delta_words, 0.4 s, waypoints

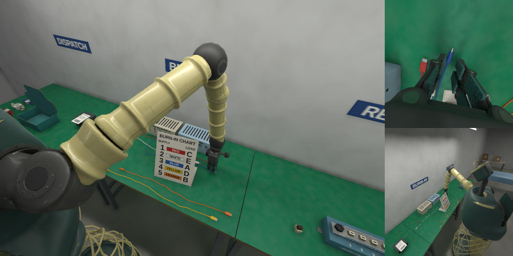R 167 893 671, 0 100 0, -41 0 -91, 23. Base. Camera 945, 3 65 76, 100 -5 0

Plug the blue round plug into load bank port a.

R left 3 down 35 away 7 cw 2 B500500500
